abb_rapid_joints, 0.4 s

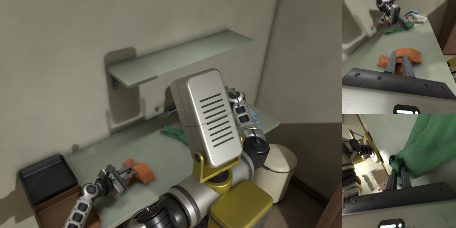R joints 95 42 -110 64 -42 115 -42, 401 -260 30, -74 30 -60, 56 -23 -80, 12. L joints 44 72 -58 124 136 -32 87, 380 102 60, 20 -94 -28, -91 -8 -40, 17. Torso joints 223. Base. Camera -303 468 917, 61 -52 -60, -65 -76 0
T_ROB_R: MoveAbsJ [94.6,41.6,-109.5,64.4,-42.3,115.2,-42.3], vmax, fine, tool0;
T_ROB_R: g_MoveTo 12.4;
T_ROB_L: MoveAbsJ [44.4,72.0,-57.9,123.9,135.9,-31.8,87.1], vmax, fine, tool0;
T_ROB_L: g_MoveTo 17.5;
Set_torso [223.0];
Set_base [0.0,0.0,0.0];

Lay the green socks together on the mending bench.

T_ROB_R: MoveAbsJ [96.1,41.7,-111.1,65.4,-41.4,115.0,-42.5], vmax, fine, tool0;
T_ROB_R: g_MoveTo 22.4;
T_ROB_L: MoveAbsJ [44.5,72.0,-57.9,124.0,135.9,-31.8,87.2], vmax, fine, tool0;
